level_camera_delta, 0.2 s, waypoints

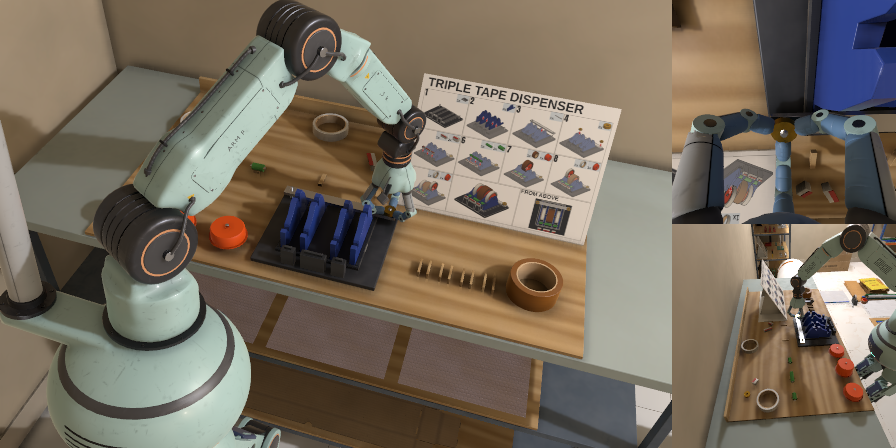R 154 996 1081, 0 100 0, -65 0 76, 20, tips 0 -20 131, 17 11 131, -14 7 131. Base. Camera 1035, 2 69 72, 100 -3 0

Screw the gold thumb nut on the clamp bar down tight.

R501499499500500500501t500498500i502501500m498501500 B500500500
